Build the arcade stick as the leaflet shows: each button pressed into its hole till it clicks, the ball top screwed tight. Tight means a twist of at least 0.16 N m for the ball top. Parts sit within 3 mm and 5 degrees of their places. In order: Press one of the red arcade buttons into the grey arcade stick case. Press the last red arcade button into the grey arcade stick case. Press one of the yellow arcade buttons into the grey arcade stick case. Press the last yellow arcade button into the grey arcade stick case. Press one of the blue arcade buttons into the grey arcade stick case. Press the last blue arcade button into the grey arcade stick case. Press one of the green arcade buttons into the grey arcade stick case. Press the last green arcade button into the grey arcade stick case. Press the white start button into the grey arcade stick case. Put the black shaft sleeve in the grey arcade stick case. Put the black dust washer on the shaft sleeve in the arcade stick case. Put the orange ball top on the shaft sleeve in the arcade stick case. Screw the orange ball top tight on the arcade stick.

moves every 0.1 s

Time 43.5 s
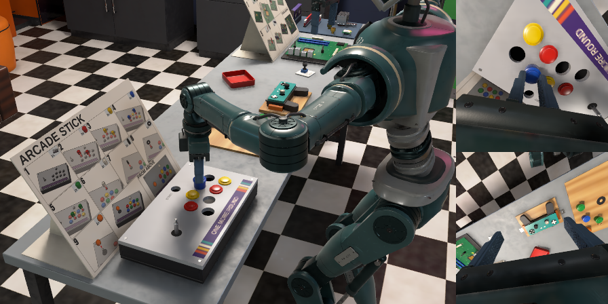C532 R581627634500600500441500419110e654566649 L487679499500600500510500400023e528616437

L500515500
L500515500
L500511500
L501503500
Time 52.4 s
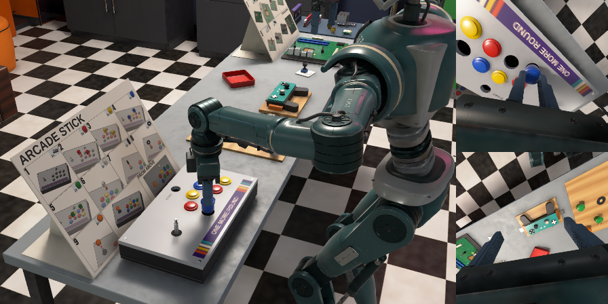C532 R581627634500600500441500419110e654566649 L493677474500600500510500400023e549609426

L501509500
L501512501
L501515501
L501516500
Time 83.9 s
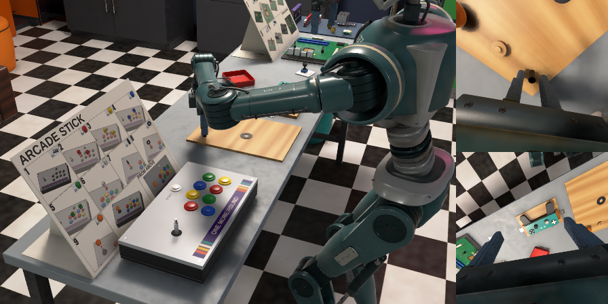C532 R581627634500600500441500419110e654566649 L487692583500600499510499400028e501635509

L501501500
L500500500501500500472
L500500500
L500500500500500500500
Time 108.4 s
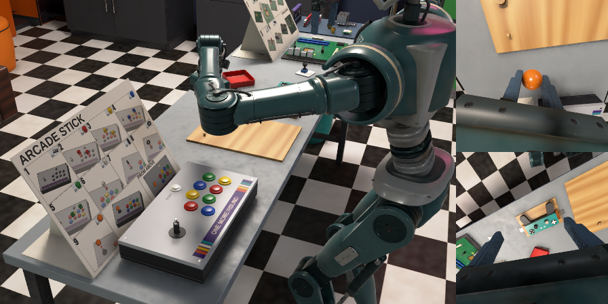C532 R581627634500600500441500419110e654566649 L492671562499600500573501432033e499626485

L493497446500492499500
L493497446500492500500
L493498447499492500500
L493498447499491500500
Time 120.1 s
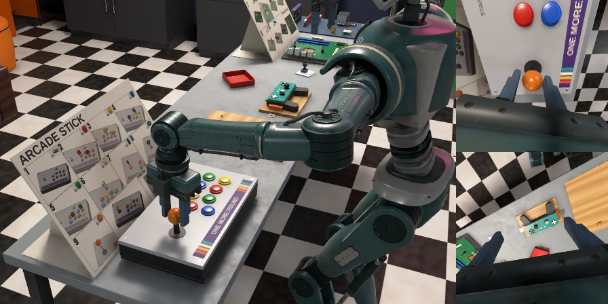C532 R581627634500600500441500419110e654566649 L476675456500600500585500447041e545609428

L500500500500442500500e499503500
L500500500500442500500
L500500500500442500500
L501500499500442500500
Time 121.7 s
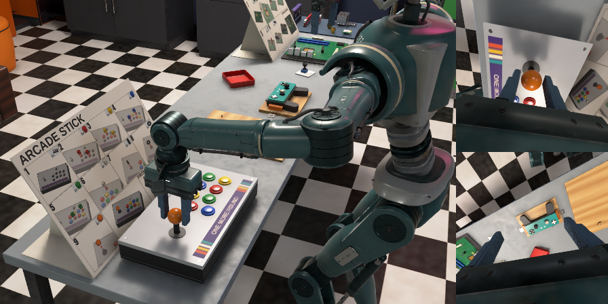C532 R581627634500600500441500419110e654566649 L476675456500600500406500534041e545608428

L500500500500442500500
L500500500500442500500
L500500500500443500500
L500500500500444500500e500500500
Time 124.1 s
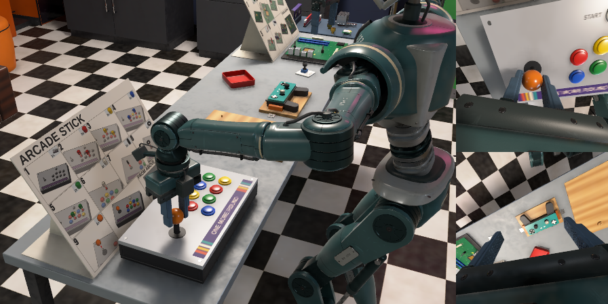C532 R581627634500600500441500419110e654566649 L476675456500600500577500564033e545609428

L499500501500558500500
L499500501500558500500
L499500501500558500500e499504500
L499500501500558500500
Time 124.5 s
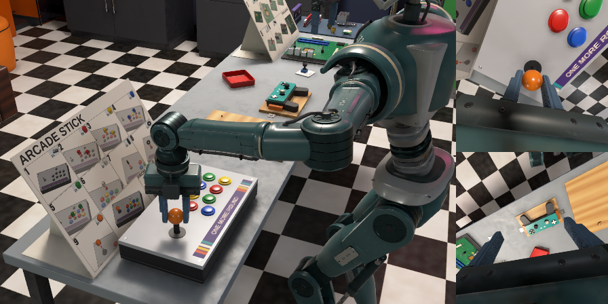C532 R581627634500600500441500419110e654566649 L476675456501600500599499486033e545609428

L500500501500558500500
L500500501501558500500
L500500501501559500500
L500501501500559500500e499504500
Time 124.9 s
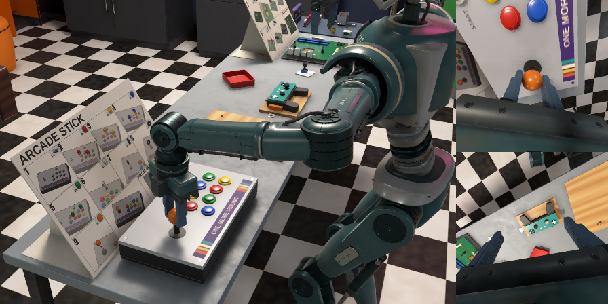C532 R581627634500600500441500419110e654566649 L476675456500600500564500423033e545609428

L500501501500558500500
L500501501500556500500
L500501501500546500500
L500501501500534500500
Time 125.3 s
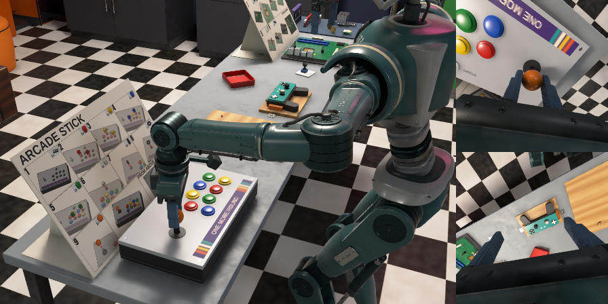C532 R581627634500600500441500419110e654566649 L476675455500600499486499401033e545610428

L500501500500519500500
hold
hold
hold
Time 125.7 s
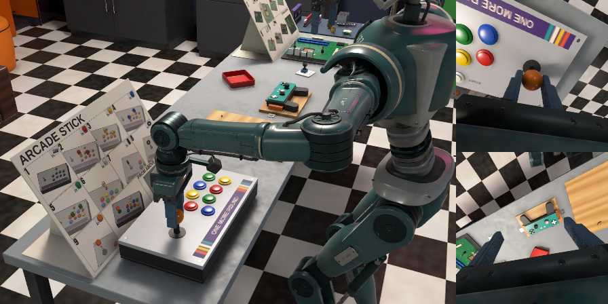C532 R581627634500600500441500419110e654566649 L476675455500600499475499403033e545609428

L500501500500488500514
L500500500500474500508
L500500500500459500500e502502499
L501499500500449500500
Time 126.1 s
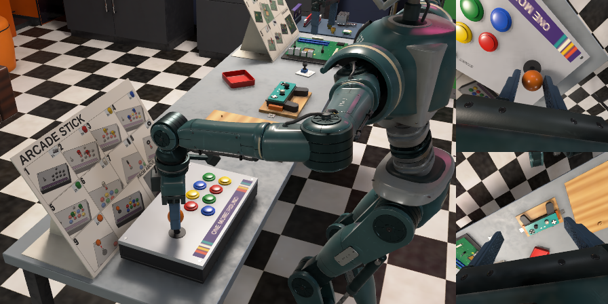C532 R581627634500600500441500419110e654566649 L476675456500600499518499402041e545610428

L500499500500444500500
L500500500500442500500
L499500500500442500500
L500500500500442500500e499503500
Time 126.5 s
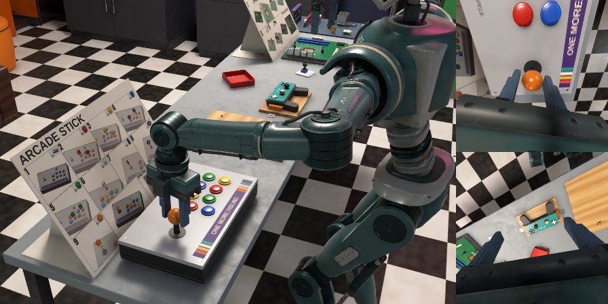C532 R581627634500600500441500419110e654566649 L476675456501600499579499439041e544609428

L500500500500442500500
L500500500500442501500
L500500500500442500500
L500499500500442500500
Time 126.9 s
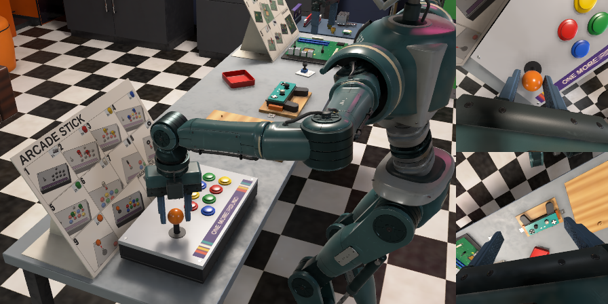C532 R581627634500600500441500419110e654566649 L476675456501600500596499528041e545609428

L500500500500442500500e502501499
L500500500500442500500
L500500500500442500500
L500500500500442500500
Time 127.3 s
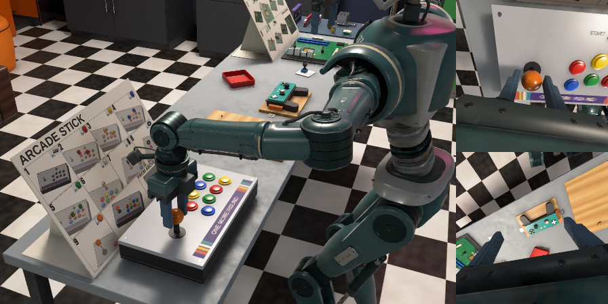C532 R581627634500600500441500419110e654566649 L476675456500600500544499590041e544609428

L501500500500442500500
L501500500500442500500e502501499
L500500500500442500500
L499500500500443500500
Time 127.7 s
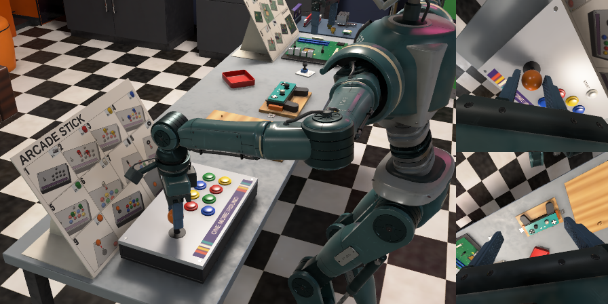C532 R581627634500600500441500419110e654566649 L476675456500600501472499596041e545609428

L500500500500443500500
L500500500500442500500e500501500
L500499500500442500500
L500499500500442500500
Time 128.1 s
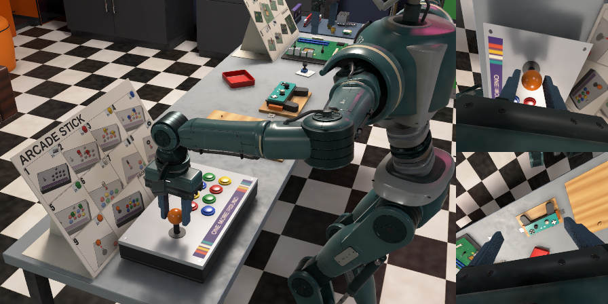C532 R581627634500600500441500419110e654566649 L476675456499600500406499534041e545608428

L500500500500442500500
L500500500500442500500e499502500
L500500500500442500500
L500500500500444500500
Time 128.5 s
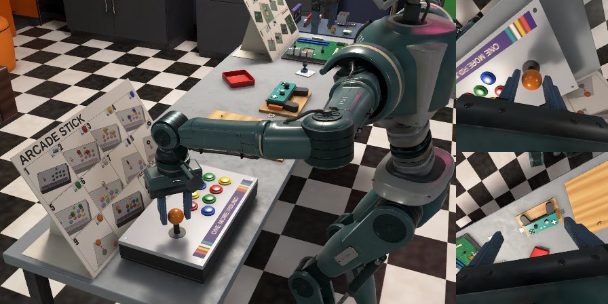C532 R581627634500600500441500419110e654566649 L476675455499600500412499453041e545608428

L500501500500454499500
L500500500500468500460
L500500501500493500500
L500500500500517500500
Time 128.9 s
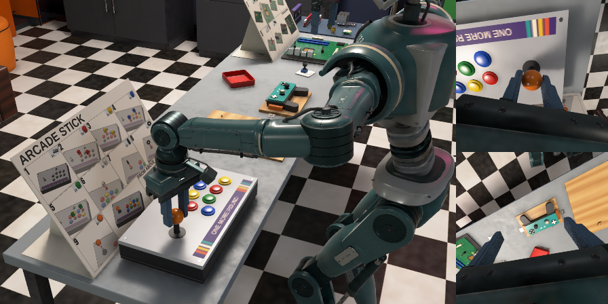C532 R581627634500600500441500419110e654566649 L476675455500600499430499429034e545607428

L500500501501539500500
L500500500500552500500e502502499
L500500500500557500500
L500500500500558500500
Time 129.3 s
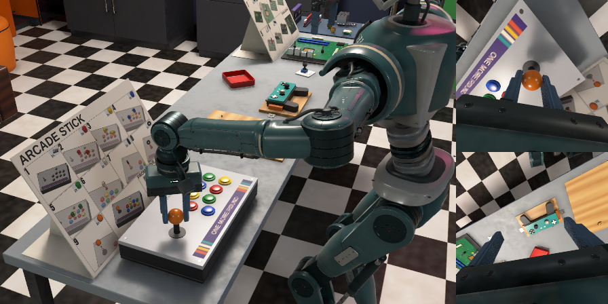C532 R581627634500600500441500419110e654566649 L476675455499600500400499493033e545608428

L500500500500558500500e499503500
L500500500500558500500
L500500500500558500500
L500500500500558500500
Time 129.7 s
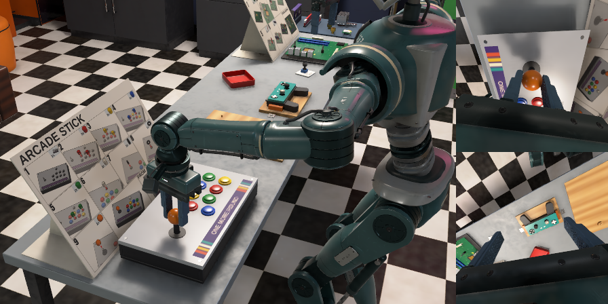C532 R581627634500600500441500419110e654566649 L476675456500600500428499570033e545608428

L500500500500558500500
L500500500500558500500e499503500
L500500500500558500500
L500500501500558500500
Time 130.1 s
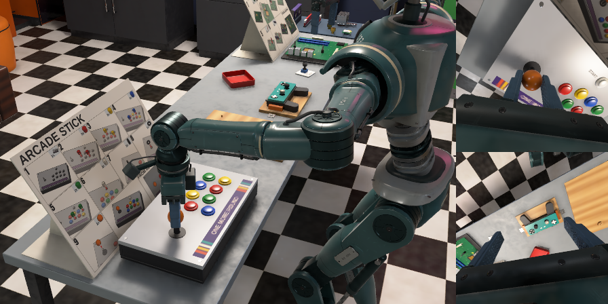C532 R581627634500600500441500419110e654566649 L476675456500600501503499600033e545609428

L500500501500558500500
L500500501500558500500e499504500
L500500501500558500500
L500500500500558500500
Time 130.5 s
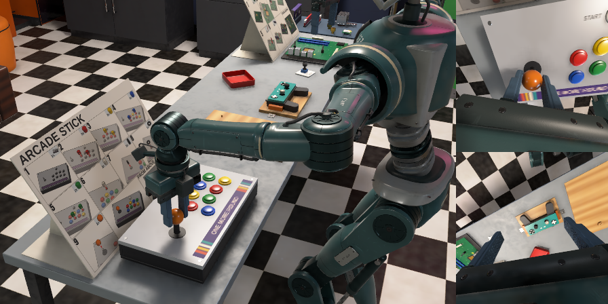C532 R581627634500600500441500419110e654566649 L476675456501600500577499564033e545609428

L500500500500558500500
L500500500500558500500
L500500500500558500500e502502499
L500500500500558500500
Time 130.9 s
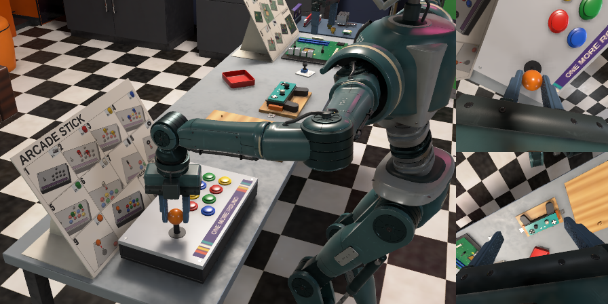C532 R581627634500600500441500419110e654566649 L476675456501600500600499496033e545609428

L500500500500558500500
L500500500500558500500
L500500500500558500500e502501499
L500500500500559500500
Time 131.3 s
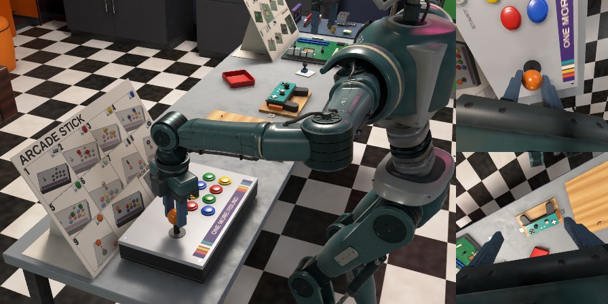C532 R581627634500600500441500419110e654566649 L476675456500600499556499417033e545609428

L500500500500559500500
L500500500501556500500
L500500500500546500500e502502499
L500500500500534500500
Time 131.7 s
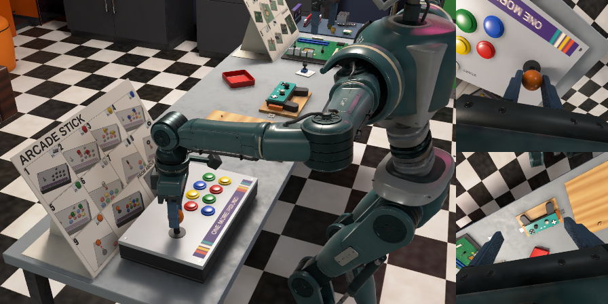C532 R581627634500600500441500419110e654566649 L476675455500600499486499401033e545609428

L500500500501519500500
hold
hold
hold
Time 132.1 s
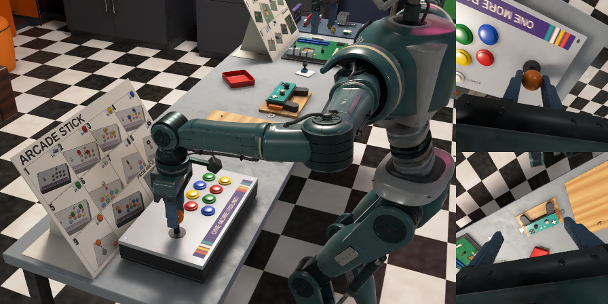C532 R581627634500600500441500419110e654566649 L476675455500600499476499403033e545610427

L500500500500488500515
L500500500500475500508
L500500500501461500500
L500500501501451500500e499503500
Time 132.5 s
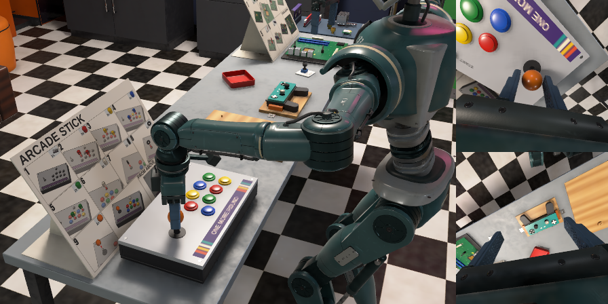C532 R581627634500600500441500419110e654566649 L476675455500600500517500401041e545609428

L500500500500446500500
L500500500500445500500
L500500500500445500500
L500500500500445500500
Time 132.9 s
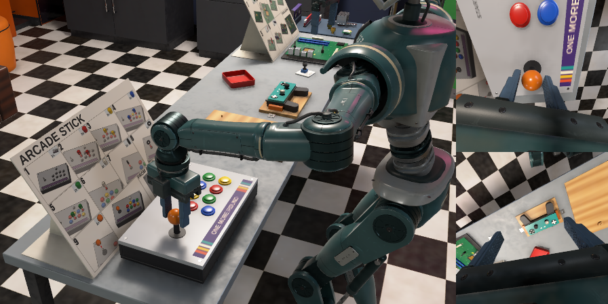C532 R581627634500600500441500419110e654566649 L476675456500600500576500435041e545609428

L500500501500445500500
L500501500500445500500e499503500
L500500500500445500500
L499500500500445500500
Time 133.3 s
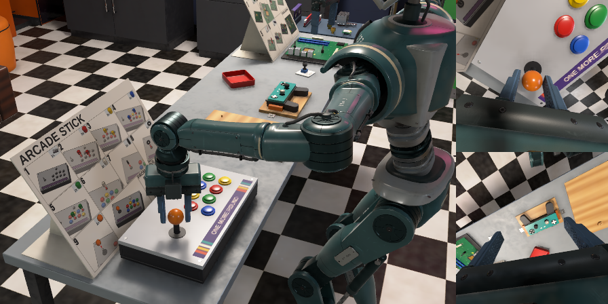C532 R581627634500600500441500419110e654566649 L476675456500600500600500509041e545610428

L500500500500445500500
L500500500500445500500
L501500500500445500500e500500500
L500500500500445500500
